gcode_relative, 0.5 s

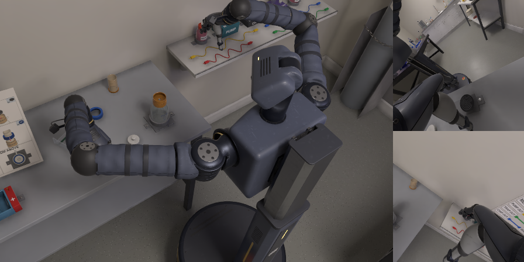R 511 -130 1133, 0 0 -100, 100 0 0, 96, tips 15 -12 123, 21 106 124, 4 106 125, -13 107 122, -28 104 102. L 418 431 870, 0 0 -100, 98 18 0, 92, tips 15 7 125, 21 -100 126, 4 -100 126, -13 -100 121, -28 -99 105. Base. Camera -382 665 2063, 47 -41 -78, -58 -81 8

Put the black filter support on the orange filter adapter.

T2 G91 G1 X-0.4 Y1.0 Z-25.0 A0.0 B0.0 C0.0 S66.1
T2 M100 (thumb) -0.1 -13.7 0.3
T2 M100 (index) -0.1 15.5 0.3
T2 M100 (middle) 0.4 15.9 0.1
T2 M100 (ring) 0.0 16.8 0.0
T2 M100 (little) 0.2 15.8 4.8
